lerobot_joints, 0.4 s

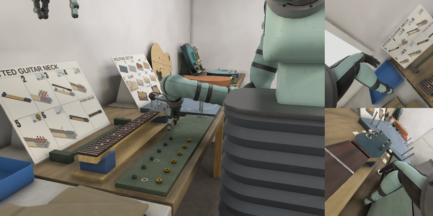R joints 9 -1 -13 94 15 -133 149, 390 -234 -3, 9 5 -99, 0 -100 -5, 54, tips 12 -7 104, 12 83 105, 5 37 62. L joints 77 75 -54 110 101 -95 82, 501 255 389, 0 0 -100, -100 0 0, 70, tips 12 2 105, 18 -80 105, 3 -81 105. Torso joints 385. Base. Camera 77 774 329, 32 -92 -24, -94 -33 0
{"right_j1.pos": 9.1, "right_j2.pos": -0.9, "right_j3.pos": -13.4, "right_j4.pos": 94.5, "right_j5.pos": 15.0, "right_j6.pos": -133.1, "right_j7.pos": 148.6, "right_grip.pos": 68, "right_thumb_x.pos": 12.4, "right_thumb_y.pos": -7.2, "right_thumb_z.pos": 104.2, "right_index_x.pos": 12.5, "right_index_y.pos": 82.8, "right_index_z.pos": 105.3, "right_middle_x.pos": 5.2, "right_middle_y.pos": 36.7, "right_middle_z.pos": 62.4, "left_j1.pos": 77.1, "left_j2.pos": 75.3, "left_j3.pos": -53.7, "left_j4.pos": 109.9, "left_j5.pos": 101.3, "left_j6.pos": -94.6, "left_j7.pos": 81.8, "left_grip.pos": 87, "left_thumb_x.pos": 12.2, "left_thumb_y.pos": 2.0, "left_thumb_z.pos": 104.8, "left_index_x.pos": 17.5, "left_index_y.pos": -80.2, "left_index_z.pos": 105.3, "left_middle_x.pos": 3.4, "left_middle_y.pos": -80.6, "left_middle_z.pos": 105.4, "t1.pos": 384.5, "forward.pos": 0.0, "left.pos": 0.0, "turn_left.pos": 0.0}

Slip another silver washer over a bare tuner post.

{"right_j1.pos": 9.2, "right_j2.pos": -1.8, "right_j3.pos": -13.8, "right_j4.pos": 94.1, "right_j5.pos": 14.3, "right_j6.pos": -133.3, "right_j7.pos": 149.1, "right_grip.pos": 69, "right_thumb_x.pos": 12.6, "right_thumb_y.pos": -6.5, "right_thumb_z.pos": 104.9, "right_index_x.pos": 12.5, "right_index_y.pos": 85.4, "right_index_z.pos": 104.4, "right_middle_x.pos": 5.2, "right_middle_y.pos": 36.6, "right_middle_z.pos": 62.0, "left_j1.pos": 77.1, "left_j2.pos": 75.3, "left_j3.pos": -53.7, "left_j4.pos": 110.0, "left_j5.pos": 101.3, "left_j6.pos": -94.6, "left_j7.pos": 81.8, "left_grip.pos": 87, "left_thumb_x.pos": 12.3, "left_thumb_y.pos": 2.0, "left_thumb_z.pos": 104.8, "left_index_x.pos": 17.5, "left_index_y.pos": -80.3, "left_index_z.pos": 105.3, "left_middle_x.pos": 3.4, "left_middle_y.pos": -80.8, "left_middle_z.pos": 105.4, "t1.pos": 384.5, "forward.pos": 0.1, "left.pos": 0.1, "turn_left.pos": 0.0}
